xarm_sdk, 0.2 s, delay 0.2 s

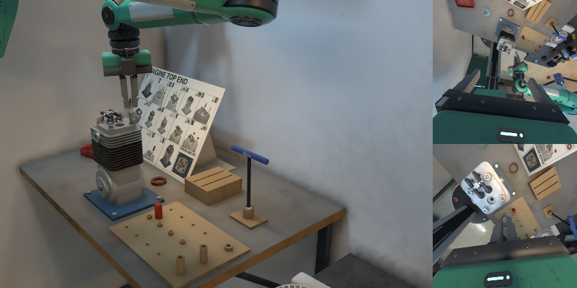R 388 -168 285, 1 0 -100, 78 -62 1, 9. L 604 -60 559, -55 -7 -83, -1 -100 9, 110. Base. Camera -347 -987 610, 74 56 -38, 60 -80 -1
right.set_servo_cartesian([388.3, -168.4, 284.8, 179.5, -0.2, 51.4])
right.set_gripper_position(72)
left.set_servo_cartesian([603.9, -60.2, 558.6, 173.9, 33.3, -4.0])
left.set_gripper_position(850)
base.move(0.0, 0.0, 0.0)

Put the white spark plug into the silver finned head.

right.set_servo_cartesian([389.8, -121.2, 295.1, 180.0, -0.2, 66.2])
right.set_gripper_position(51)
left.set_servo_cartesian([603.6, -60.4, 558.6, 173.9, 33.3, -4.0])
base.move(0.0, 0.1, 0.0)
